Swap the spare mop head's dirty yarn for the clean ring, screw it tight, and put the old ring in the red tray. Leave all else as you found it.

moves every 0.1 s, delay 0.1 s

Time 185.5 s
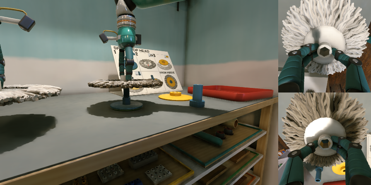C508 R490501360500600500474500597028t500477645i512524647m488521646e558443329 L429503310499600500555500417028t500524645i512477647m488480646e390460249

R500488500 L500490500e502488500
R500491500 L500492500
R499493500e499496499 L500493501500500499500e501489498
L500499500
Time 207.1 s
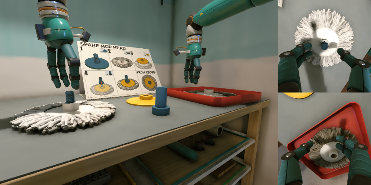C509 R553508395500600500503500600060t500461645i512538647m488538646e582447326 L453506338512599512573499431070t500544645i512457647m488457646e409461267

R469500491500495500500 L497497498511504488500
R469500491500495501500 L498497498511505488500t500503500i500496500m500496500
R469501491500495501500 L498497498511505489500
R469500491500494500500t500499500i500501500m500501500 L498497498511505489500t500504500i500496500m500496500
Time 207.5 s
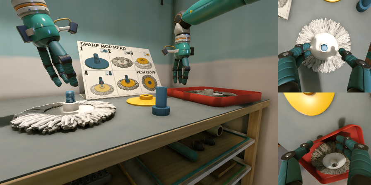C509 R540508391500600500495500600061t500461645i512538647m488538646e579445327 L452504337530592527568499426077t500547645i512454647m488453647e397467260

R470500491500495500500 L498498499511505488500t500503500
R469500492500495500500 L497498499511504488500t500504500i500496500m500496500
R469500492499495500500e485501504 L498498499511504489500
R469500491499495501500t500499500i500501500 L498497498511505489500t500504500i500496500m500496500
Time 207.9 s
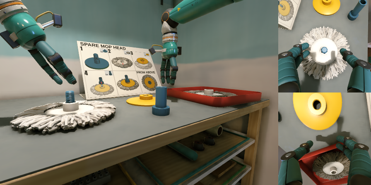C509 R526508388500600500487500599062t500460645i512539647m488539646e572444329 L452503337547580538563501422084t500551646i512450647m488450647e389475252

R470501491500494501500 L498498499511505488500
R470500491500494500500 L498498499511505488500t500504500i500496500m500497500
R470500491500495500500 L498498499511505489500
R473504492500496500500 L498498499511504489500t500503500i500496500m500496500
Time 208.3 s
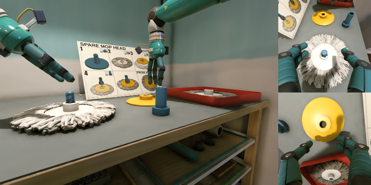C509 R514508384500600500480500598063t500459645i512539647m488539646e567444330 L452502337561565546558504418091t500555646i512447647m488447647e385483246

R480511494500496500500 L498498499511504488500m500497500
R488518496 L498499499511504489500t500503500i500497500m500496500
R495521498 L499499499510504491500m500498500
R499519500 L499499500507503492500t500502500m500498500
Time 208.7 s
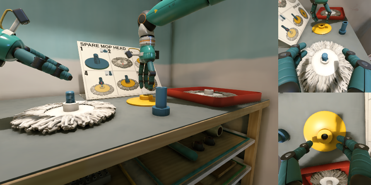C509 R507515382500600500476500597063t500459645i512540647m488539646e561445331 L451501336574544551553509416097t500558646i512443647m488443647e384496239

R500514500 L499499500505502494500i500499500
R500509500 L500500500503501497500
hold
hold
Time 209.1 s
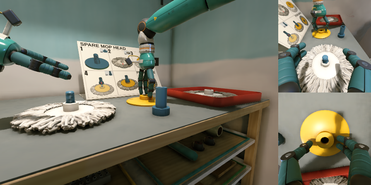C509 R507519382500600500476500597063t500459645i512540647m488539646e560447332 L451500337577538551552510415099t500559646i512442647m488442647e384500238

hold
hold
R500502500
R499504500
R499505500
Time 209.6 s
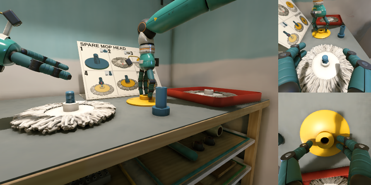C509 R507520382500600500476500597063t500459645i512540647m488539646e560447332 L451500337577538551552510415099t500559646i512442647m488442647e384500238

R500504500
R500503500
hold
R500501500
